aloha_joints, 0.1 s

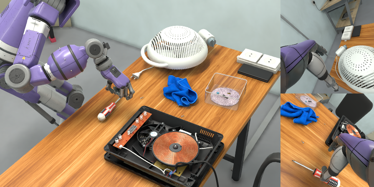R joints -13 38 38 141 30 -86 48, 290 -417 71, -7 4 -100, 77 -64 -8, 35, tips 15 13 112, 15 82 116, 6 44 74, -10 40 66. L joints 101 4 -45 96 29 -115 52, 564 -24 300, 0 0 -100, -100 0 0, 96, tips 15 12 123, 21 -106 124, 4 -106 125, -13 -107 122. Torso joints 380. Camera 163 -1713 1115, 12 77 -62, 98 -19 -4
[1.760, 0.077, -0.791, 1.671, 0.508, -2.010, 0.907, 1.00, 0.015, 0.012, 0.123, 0.021, -0.106, 0.124, 0.004, -0.106, 0.125, -0.013, -0.107, 0.122, -0.219, 0.672, 0.669, 2.469, 0.519, -1.503, 0.832, 0.37, 0.015, 0.013, 0.112, 0.015, 0.082, 0.116, 0.006, 0.044, 0.074, -0.010, 0.040, 0.066, 0.380]

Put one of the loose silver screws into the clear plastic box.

[1.761, 0.077, -0.790, 1.668, 0.508, -2.010, 0.906, 1.00, 0.015, 0.012, 0.123, 0.021, -0.106, 0.124, 0.004, -0.106, 0.125, -0.013, -0.107, 0.122, -0.037, 0.739, 0.452, 2.460, 0.366, -1.644, 1.021, 0.23, 0.016, 0.025, 0.106, 0.016, 0.073, 0.107, 0.006, 0.044, 0.075, -0.010, 0.040, 0.067, 0.380]
